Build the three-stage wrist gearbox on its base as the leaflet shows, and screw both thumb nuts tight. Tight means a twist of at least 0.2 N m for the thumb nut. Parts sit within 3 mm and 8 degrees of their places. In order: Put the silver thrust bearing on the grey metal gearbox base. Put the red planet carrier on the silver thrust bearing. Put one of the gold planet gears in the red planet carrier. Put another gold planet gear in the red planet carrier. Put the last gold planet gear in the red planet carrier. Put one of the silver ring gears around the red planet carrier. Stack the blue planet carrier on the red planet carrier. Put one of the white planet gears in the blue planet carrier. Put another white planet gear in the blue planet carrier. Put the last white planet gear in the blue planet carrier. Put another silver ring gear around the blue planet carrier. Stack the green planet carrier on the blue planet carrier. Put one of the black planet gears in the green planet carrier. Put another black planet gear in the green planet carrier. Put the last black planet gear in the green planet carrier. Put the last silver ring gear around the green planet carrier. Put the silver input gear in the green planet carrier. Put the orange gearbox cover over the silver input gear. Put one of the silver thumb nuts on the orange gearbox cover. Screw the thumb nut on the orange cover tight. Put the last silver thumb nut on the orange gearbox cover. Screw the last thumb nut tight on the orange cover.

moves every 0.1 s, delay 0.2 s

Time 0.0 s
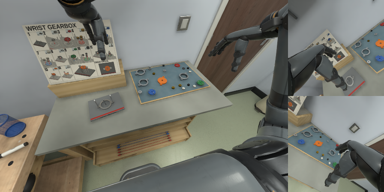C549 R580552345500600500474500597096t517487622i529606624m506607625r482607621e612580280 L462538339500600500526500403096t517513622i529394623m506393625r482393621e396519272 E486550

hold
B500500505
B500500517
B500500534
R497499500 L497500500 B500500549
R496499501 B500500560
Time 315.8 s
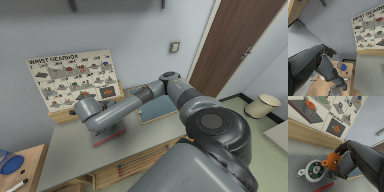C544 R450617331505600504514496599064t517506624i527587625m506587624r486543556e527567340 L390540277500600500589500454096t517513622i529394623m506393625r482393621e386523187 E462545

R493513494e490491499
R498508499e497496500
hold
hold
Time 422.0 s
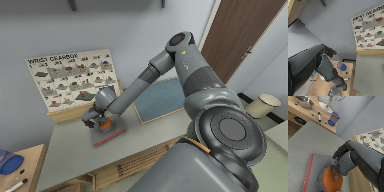C544 R433623320499600501400499494021t517526624i525564625m506565625r487540567e533532342 L390539277500600500589500454096t517513622i529394623m506393625r482393621e386523187 E462545

Rt501516495i499488496m500492496r500500497
Rt502523492i499485495m500488495
Rt502523492i499485495m500487495r500500497
Rt503523492m500488495r500500497
Ri499485495r500500497
Rt503523492r500500497
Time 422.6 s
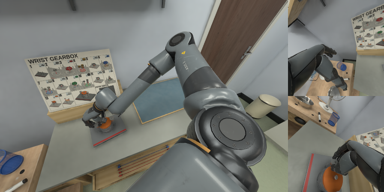C544 R433623320499600501400499494017t517529623i525562625m506563624r487540564e533532342 L390539277500600500589500454096t517513622i529394623m506393625r482393621e386523187 E462545

Rt502521493i499487495m500490495r500500497
R500501500
R500501500500502500500r500501497e499499500
R501500500500512500500
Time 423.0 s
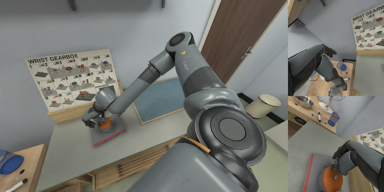C544 R433623320499600501400499494017t517529623i525562625m506563624r487540560e533532342 L390539277500600500589500454096t517513622i529394623m506393625r482393621e386523187 E462545

R500500500500522500500t503523492i499486495m500489496r500501498
R500500500500526500500t504524491m500488495r500501499
R500500501500527500500t506527489i499484494m500486494r500501499
R500500501500527500500r500501499e491510501
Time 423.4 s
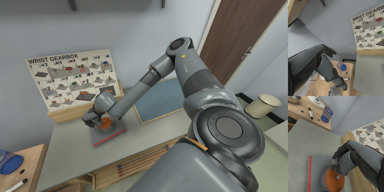C544 R433624320499600501401499516017t515529623i525561625m506563624r487541557e534536343 L390539278500600500589500454096t517513622i529394623m506393625r482393621e386523187 E462545

R500500501501527500500t507528489i499483494
R500499501501527500500t507530488i499482493m500485493
R500499501500527500500
R500500501500528500500t508530488e479506498
